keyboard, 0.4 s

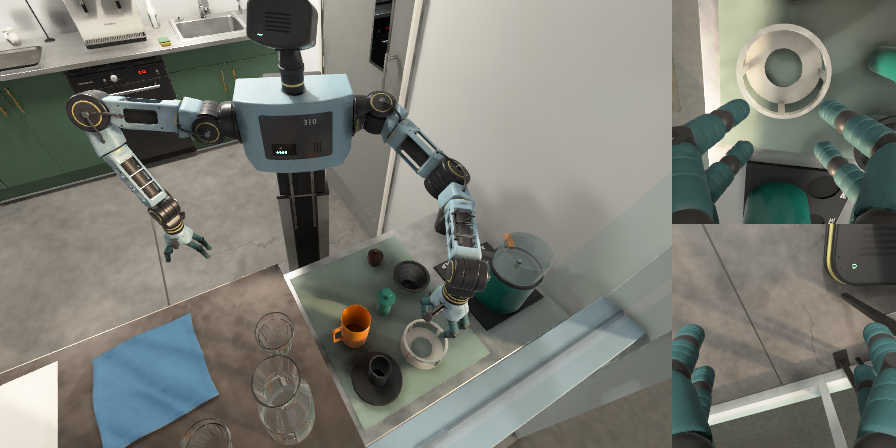R -510 937 687, 0 100 0, 99 0 13, 112, tips 19 -66 131, 19 66 131, -19 66 131, -19 -66 131. L 276 794 375, 0 100 1, -58 -1 81, 50, tips 19 33 131, 19 -33 131, -19 -33 131, -19 33 131. Base. Camera 965, 1 75 66, 100 -1 0

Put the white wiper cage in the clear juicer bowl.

L> a17 f35 s10 e2
